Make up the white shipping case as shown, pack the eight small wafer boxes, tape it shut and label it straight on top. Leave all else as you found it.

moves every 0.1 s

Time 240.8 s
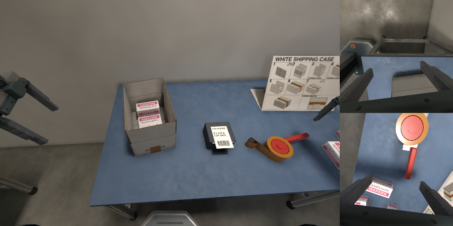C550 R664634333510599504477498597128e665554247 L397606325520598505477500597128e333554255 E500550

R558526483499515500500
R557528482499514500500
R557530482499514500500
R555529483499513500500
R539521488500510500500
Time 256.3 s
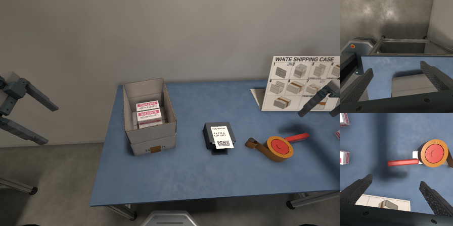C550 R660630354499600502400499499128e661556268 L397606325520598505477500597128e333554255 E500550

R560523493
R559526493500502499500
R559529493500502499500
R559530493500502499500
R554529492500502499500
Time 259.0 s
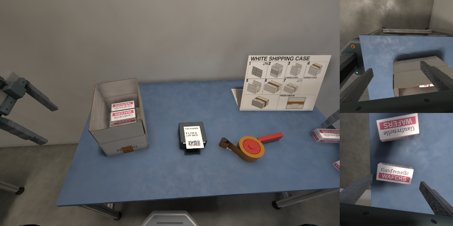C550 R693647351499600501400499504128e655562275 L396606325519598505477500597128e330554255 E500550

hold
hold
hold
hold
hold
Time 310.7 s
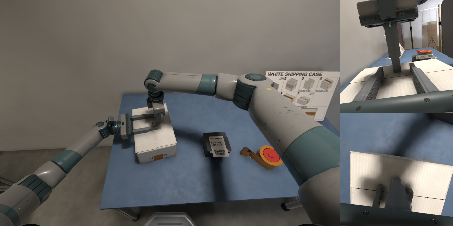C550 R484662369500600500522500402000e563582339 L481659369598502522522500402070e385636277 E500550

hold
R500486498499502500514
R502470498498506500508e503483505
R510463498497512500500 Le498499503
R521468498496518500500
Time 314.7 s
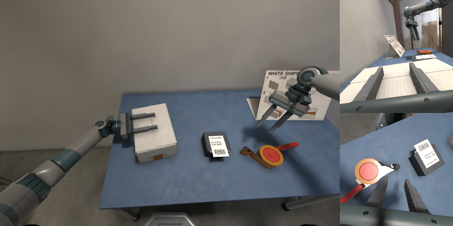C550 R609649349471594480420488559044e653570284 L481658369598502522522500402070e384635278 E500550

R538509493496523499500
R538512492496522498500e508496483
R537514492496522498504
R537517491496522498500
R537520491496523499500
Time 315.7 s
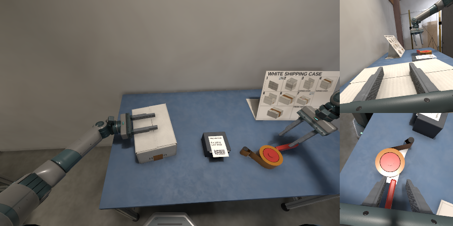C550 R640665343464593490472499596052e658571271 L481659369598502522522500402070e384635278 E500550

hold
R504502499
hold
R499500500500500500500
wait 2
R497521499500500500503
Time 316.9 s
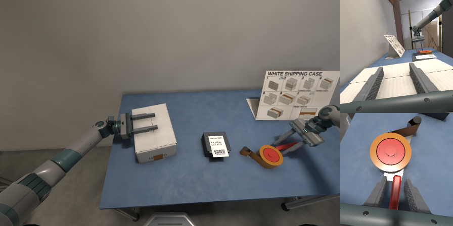C550 R641686342463593491476501597048e654580276 L481658369598502522522500402070e384635278 E500550

R500519499
hold
hold
R500499500501500499460
R500499500500500500460
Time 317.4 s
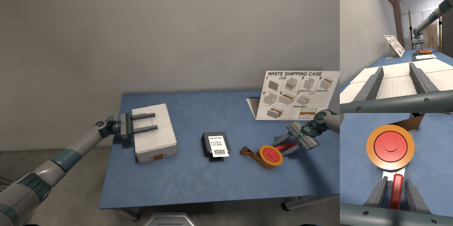C550 R641691342464593491477500597034e653583277 L481658369598502522522500402070e384635278 E500550

R500499500500500500466
hold
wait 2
R499477499
R499455499500499500500
R497441500500494501500
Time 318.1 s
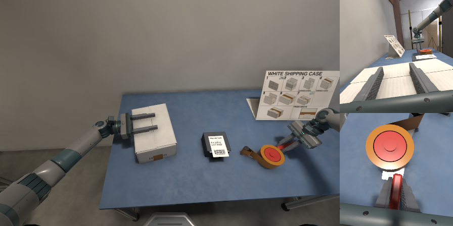C550 R641686342465593492476500597022e654580275 L481658369598502522522500402070e384635278 E500550

R494442500500488503500
R489451502499483504500
R485457504499479504500
R481461506499477504500e495491518
R477463507500476505500
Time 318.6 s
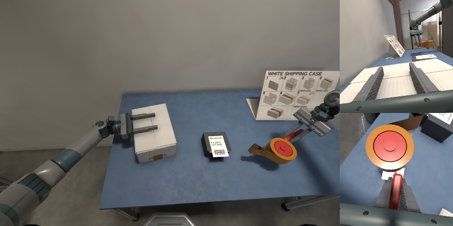C550 R637666343465592483454499589022e656573275 L481658369598502522522500402070e384635278 E500550

R474466507500476505500
R473468508500476505500
R473472507500477505500
R473475507500477506500
R472479508501478507500
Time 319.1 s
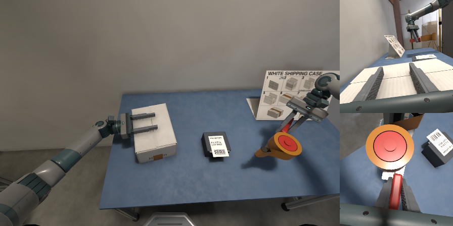C550 R627654346467590472427494568022e653571283 L481658369598502522522500402070e384635278 E500550

R471481508501478508500
R469482509502477508500
R468482510502477508500
R467482510502477508500e485499525
R467482509502478508500
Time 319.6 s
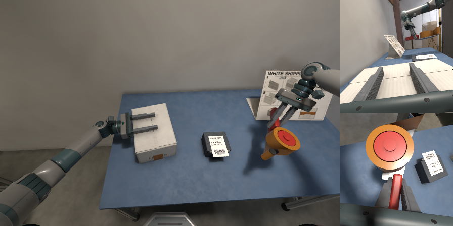C550 R615647350468588465410483539022e648571291 L481658369598502522522500402070e384635278 E500550

R467483510502478509500
R467484510501478509500
R467484512502478509500
R467485513503478509500
R466485514505479510500
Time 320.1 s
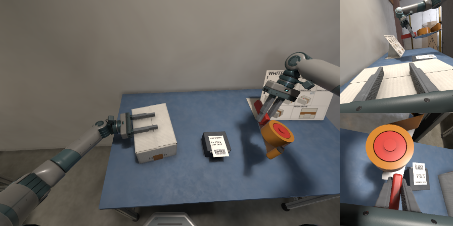C550 R602640355469586458405470508022e642571301 L481658369598502522522500402070e384635278 E500550

R465484514506481511500
R464483515506481512500
R462483515507481512500e482498520
R462483516507481512500
R463483516507481512500
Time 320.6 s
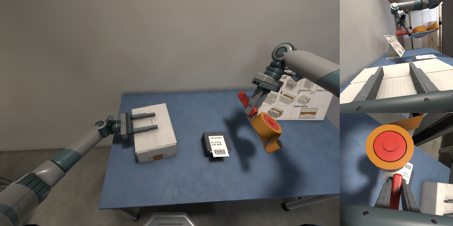C550 R587634361467585458413455477022e635571309 L481658369598502522522500402070e384635278 E500550

R463483516507481512500
R464482516507481512500
R463483516507481512500
R463484516507481512500
R460485517509483513500
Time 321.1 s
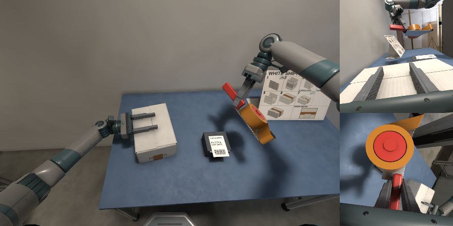C550 R572628368464583458433445450022e626571317 L481658369598502522522500402070e384635278 E500550

R457485518510485514500
R455485519512486515500e479500515
R455485519512487515500
R456484519512487515500
R455483518512487515500
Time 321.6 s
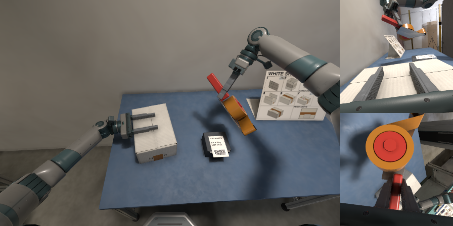C550 R554623376454581463458444428022e618573323 L481658369598502522522500402070e384635278 E500550

R456483518512487515500
R456484518512487515500
R456485518512487515500
R456485518513488515500e474503514
R453485518513489516500
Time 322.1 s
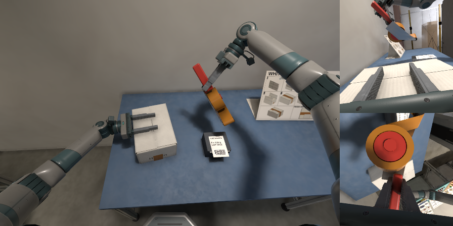C550 R535617384443575467486452413022e608575328 L481658369598502522522500402070e384635278 E500550

R451484518514490516500
R447484520514491517500
R444485522515493517500
R442487523515494517500e466508511
R441487523515495518500
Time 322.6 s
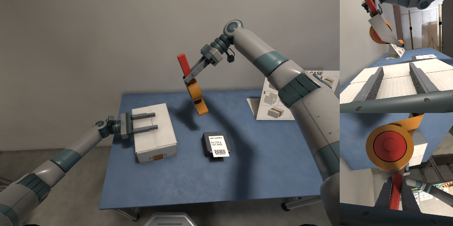C550 R516611392431567473506468405022e596578333 L481658369598502522522500402070e384635278 E500550

R441488521516495518500
R440488519516495518500
R440491516515495516500e458510508
R439493514513496515500
R437496512511497514500
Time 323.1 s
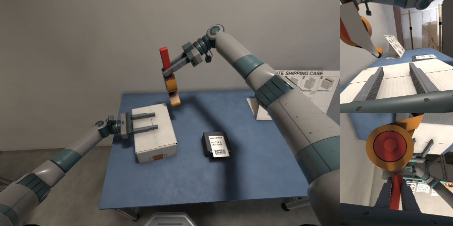C550 R489607400416551480520495402022e580582337 L481658369598502522522500402070e384635278 E500550

R435499510509498512500
R435501509509499512500e448505504
R439503508509499512500
R458502505507500509500
R478501502
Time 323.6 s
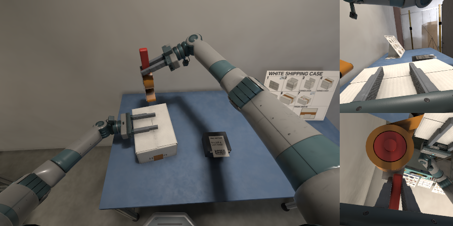C550 R463608404409538483522511403022e561585338 L482658369598501522522500402070e385635277 E500550

hold
hold
hold
R501518502499500500500
R501538505498500500500
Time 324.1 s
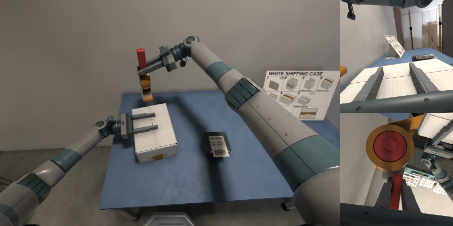C550 R461609405408537484522512403022e559586338 L482658369598502522522500402070e384635278 E500550

R502555502
R503558497
R504543494
hold
hold
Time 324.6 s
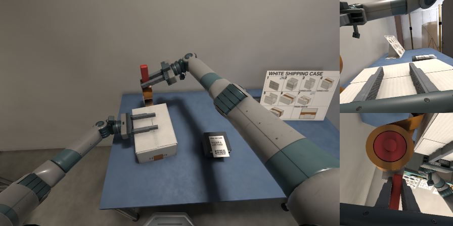C550 R462628405408536483522510403022e551591336 L482658369598501522522500402070e385635277 E500550

R502500498
R501499498
hold
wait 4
R502498494
R502498491
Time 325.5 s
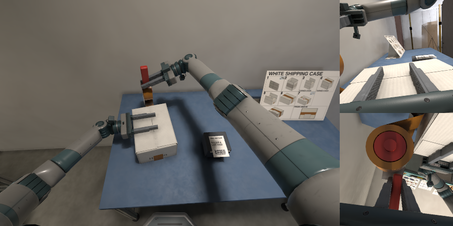C550 R462629405409537483522510403022e551591336 L482658369598501522522500402070e385635277 E500550

R503499488
R503498488
Re508503498
hold
hold
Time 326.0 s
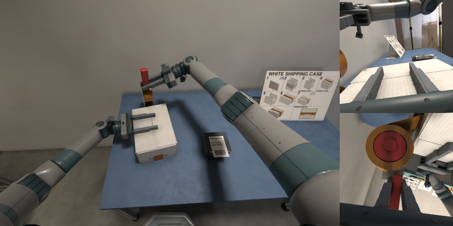C550 R463630401408537485522513403022e558597334 L482659368598502522522500402070e385635277 E500550

hold
hold
R501500497
R501499497496500499500
R500494497
R500487497
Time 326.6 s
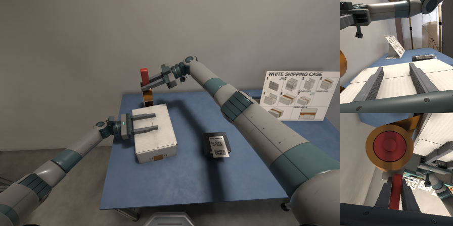C550 R462629401408537484522512403022e558596334 L482659368598501522522500402070e385635277 E500550

R500480496
R501477496
R501475497
R501475497
R502476496
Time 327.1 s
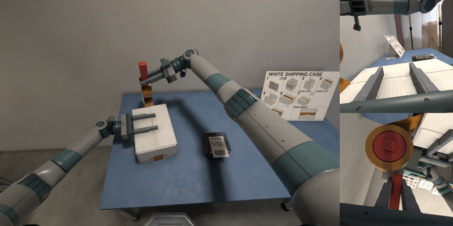C550 R462621401409537484522512403022e560594334 L482659368598501522522500402070e385635277 E500550

R502478494499500500500
R503482492499500501500
R503486489500500501500e513501500
R504490484501499501500
R506494479502500501500
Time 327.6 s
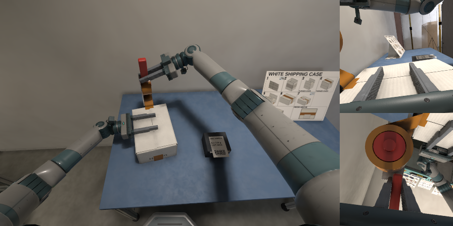C550 R463614398408537485522516404022e566595334 L482659369598501522522500402070e385635277 E500550

R507497472504500501500
R509499466504500501500
R509500461506499502500
R509502460506499502500
R507503470
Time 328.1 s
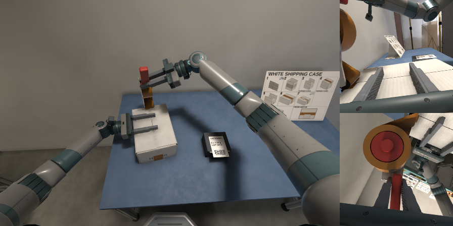C550 R465613385407535490520528406022e580604328 L481659369598502522522500402070e385635278 E500550

R504504483
hold
hold
hold
L498503498
L495499497
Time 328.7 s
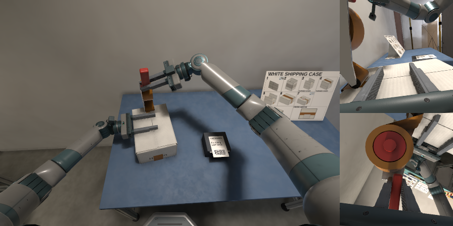C550 R466613383407535490521529407022e583606326 L481659369598502522522500402070e385635278 E500550

L481499493
R500504499499500499500 L465499488
L454499485
L452500485
L466503489
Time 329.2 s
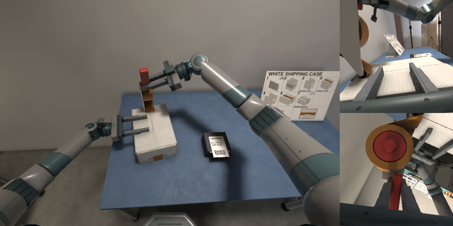C550 R466613382407535490521529407022e584606326 L471658365598503522522500402070e377632272 E500550

L482506494
L495507497
hold
hold
hold
